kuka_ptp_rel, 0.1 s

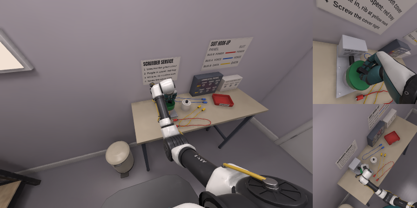R joints 39 -4 78 -24 -86 32, 614 -263 137, 0 0 -100, 81 -58 0, 13, tips 15 32 124, 21 60 125, 4 60 126, -13 59 122, -28 58 110. Torso joints 402. Base. Camera 78 -26 658, 69 -19 -70, -27 -96 0

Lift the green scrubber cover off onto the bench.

PTP_REL {A1 -0.25, A2 0.38, A3 0.72, A4 1.44, A5 0.22, A6 -1.98}
GRIP(0.0)
SET_thumb({thumb_x 1.0, thumb_y 6.3, thumb_z -3.7})
SET_index({index_x -0.1, index_y -3.9, index_z -1.7})
SET_middle({middle_x 0.0, middle_y -2.3, middle_z -1.1})
